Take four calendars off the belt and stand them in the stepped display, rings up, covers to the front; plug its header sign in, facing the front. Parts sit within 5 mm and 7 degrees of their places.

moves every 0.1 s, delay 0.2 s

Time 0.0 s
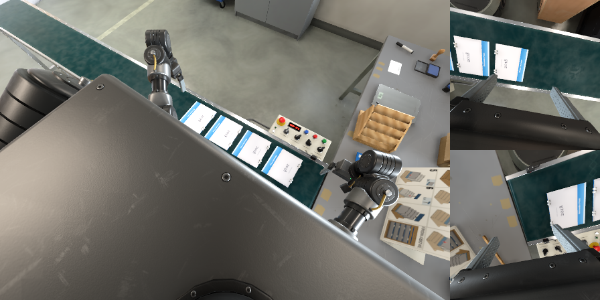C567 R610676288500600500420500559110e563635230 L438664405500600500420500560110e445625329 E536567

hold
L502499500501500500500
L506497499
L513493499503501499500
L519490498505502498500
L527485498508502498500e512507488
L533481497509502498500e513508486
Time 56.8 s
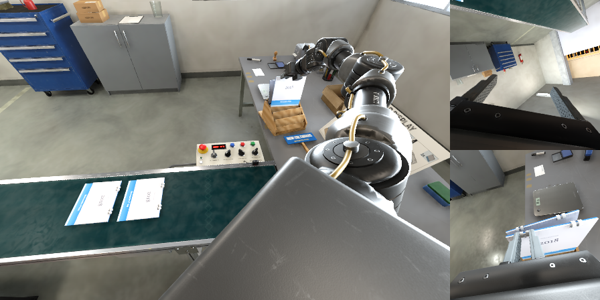C549 R576608469475567570596512524018e593556358 L361576286421522557441448438110e372607202 E454549

R499510497502499495500
R496512496502499494500
R495514495502499493500
R495515494502498494500
R496514494502499495500
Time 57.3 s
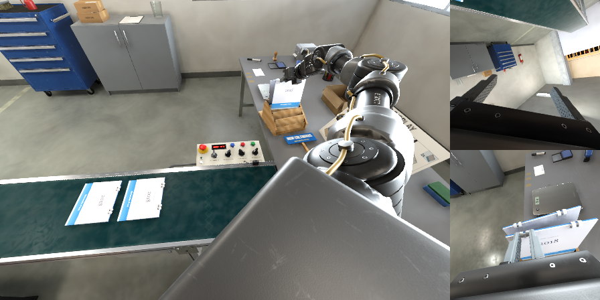C549 R575612468476567571597508525018e595556356 L361576286421522557441448438110e372607202 E454549

R497512495501499496500
R498509497
R499506497
R500503497
hold
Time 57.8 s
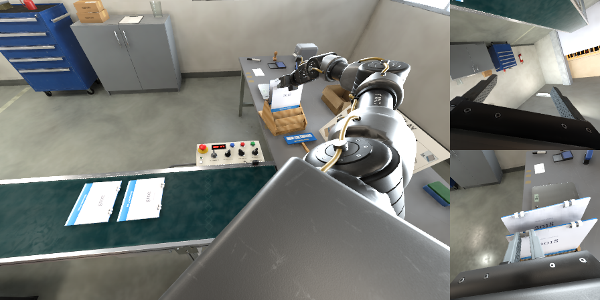C549 R573618465480567572596500527018e597557355 L361576286421522557441448438110e372607202 E454549

hold
hold
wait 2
R500500500500500500522
hold
R500500500
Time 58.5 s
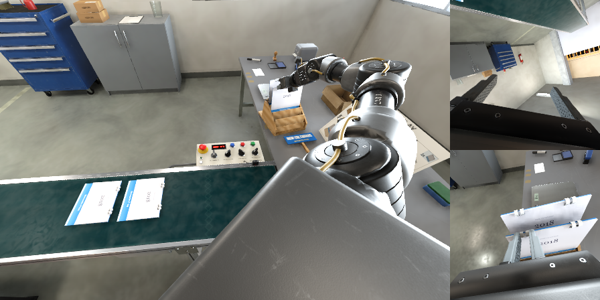C549 R573620465480567572596500527018e597557355 L361576286421522557441448438110e372607202 E454549

hold
R500499499
R500497496
R500495493
R499493489499501501500
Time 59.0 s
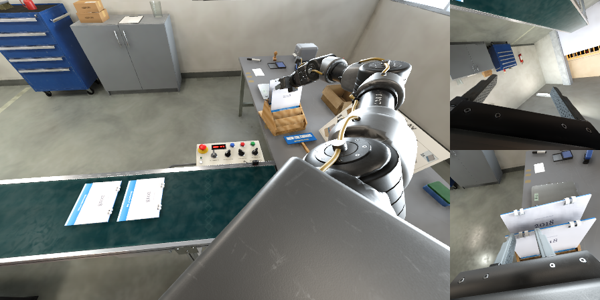C549 R573620464480567572596500527040e597557354 L361576286421522557441448438110e372607202 E454549

R496493485499502504500
R491494481498503506500
R485497478498505509500
R479500475497506511500
R472504473496507514500
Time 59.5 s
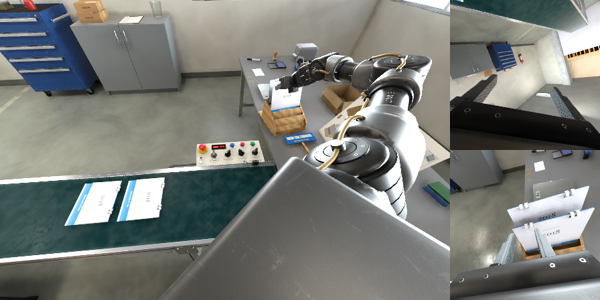C549 R570617458479567571597506524040e602552351 L361576286421522557441448438110e372607202 E454549

R467507473495507516500
R464510473494508517500
R464511472493508517500
R462511471492508517500
R461511471492507516500
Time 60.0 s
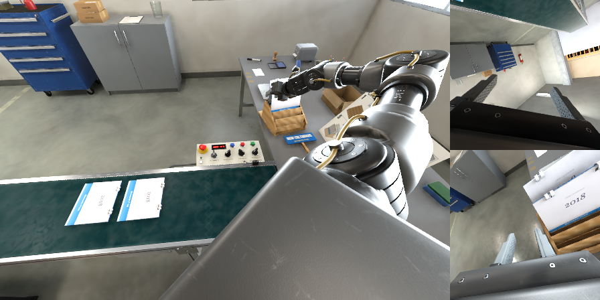C549 R555620444471566570594532509040e606549347 L361576286421522557441448438110e372607202 E454549

R460512470491507516500
R459513469490506516500
R458513468489506516500
R457513466489506516500
R457514466488506515500
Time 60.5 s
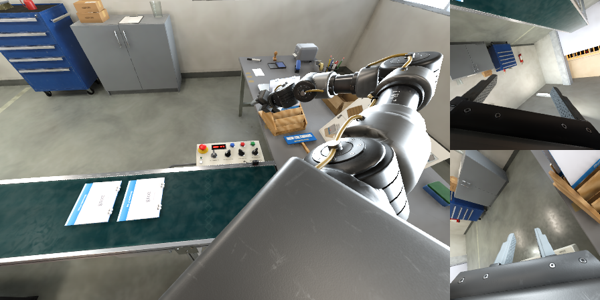C549 R537625431462566565583555493040e605550348 L361576286421522557441448438110e372607202 E454549

R457514465487505514500
R457513465486505513500
R456513464486505513500
R455514464485505512500
R454515463484505511500e479517514
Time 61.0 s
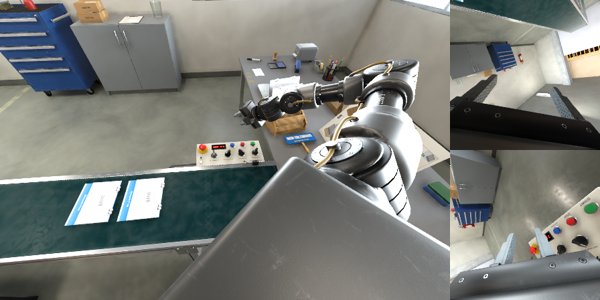C549 R513633412450567554562572469040e601556352 L361576286421522557441448438110e372607202 E454549

R453514464483505510500e476517515
R453513465483505509500e472516516
R454514464483505508500
R454513464482505507500
R455513464482505506500
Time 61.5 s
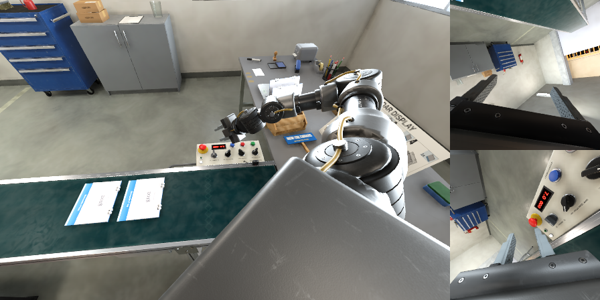C549 R490640394441571539545569443040e590564359 L361576286421522557441448438110e372607202 E454549

R456512464482505505500
R457512463481506504500
R459511465481507503500
R460510466481507502500
R460509467482507501500
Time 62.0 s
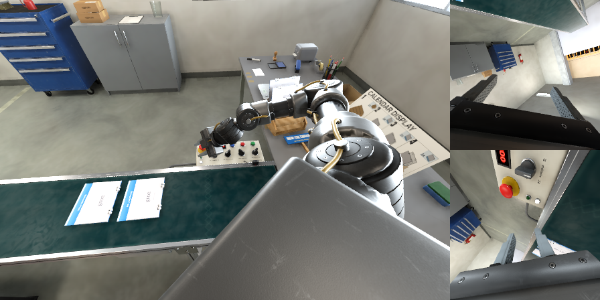C549 R467647376437574522532551420040e573575365 L361576286421522557441448438110e372607202 E454549

R460510467482507500500e455514505
R461511468482508499500e455511504
R464510471482508498500e456511501
R466510472484508497500
R471508476486506497500
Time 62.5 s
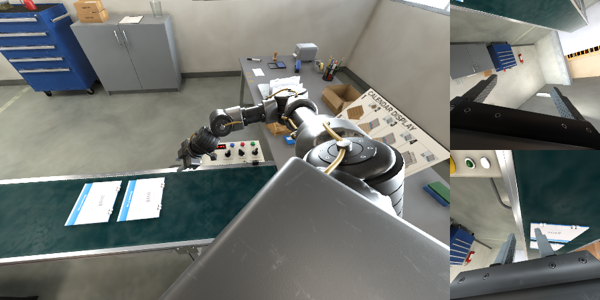C549 R447652360438578506519523405040e552583368 L361576286421522557441448438110e372607202 E454549

R477506481489505498500
R484504487492504498500
R490503491495503499500
R494502495497502499500
R498501498
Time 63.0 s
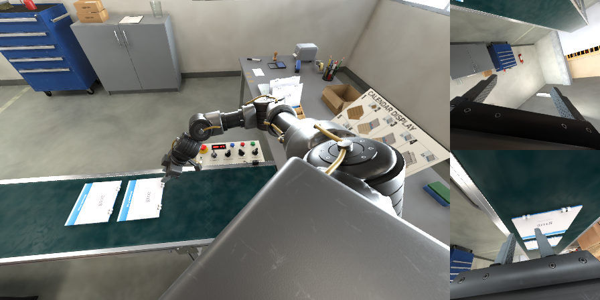C549 R435656351441581496511503401040e536588367 L361576286421522557441448438110e373607202 E454549

hold
hold
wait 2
R500503499
R500506499
R499511499
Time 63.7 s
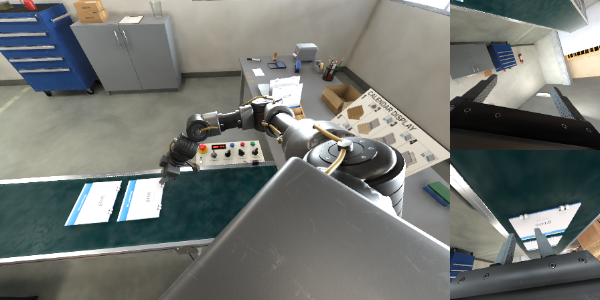C549 R434656349442581495509500400040e534588367 L361576286421522557441448438110e372607202 E454549

R499515499
R499521499
R498523499
R497521499
R496516498
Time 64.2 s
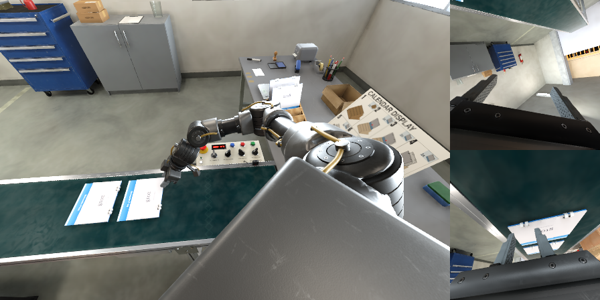C549 R433662349442581495509500400040e533592365 L361576286421522557441448438110e372607202 E454549

R496510498
R496506499
R498503500
R499502500
hold
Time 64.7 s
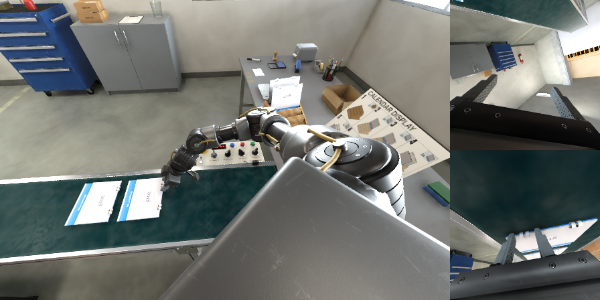C549 R431670348442581495509500400040e531596363 L361576286421522557441448438110e372607202 E454549

hold
hold
hold
hold
R499502500500500500460
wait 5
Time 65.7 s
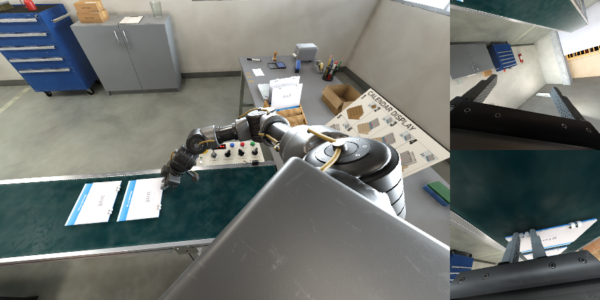C549 R431670348442581495509500400022e531597363 L361576286421522557441448438110e372607202 E454549

R499498500500501498500
R499494500500501497500e493492503
R501487500500500496500e492487506
R505482499501499495500e494484507
R513478498501497494500
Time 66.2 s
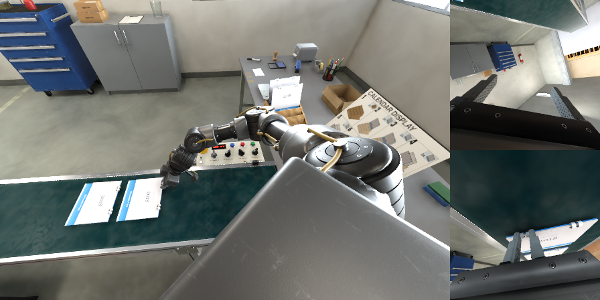C549 R431669348444583495508500400018e530596363 L361576286421522557441448438110e372607202 E454549

R519477499501496494500
R529477500501493494500
R538480500502491494500
R548483501502489495500
R554485500502487496500
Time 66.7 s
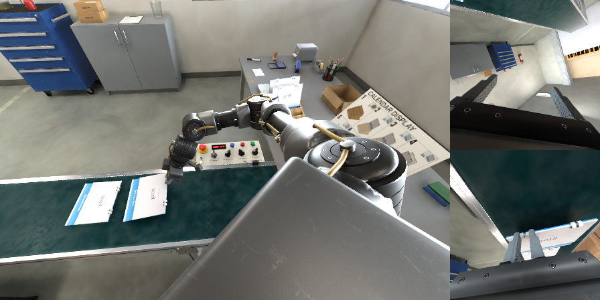C549 R441658348453588494516501401018e531587367 L361576286421522557441448438110e372607202 E454549

R558487502503486497500
R558488505504486497500
R558488507504486497500
R557487509504486497500
R559487510505485498500e552474494
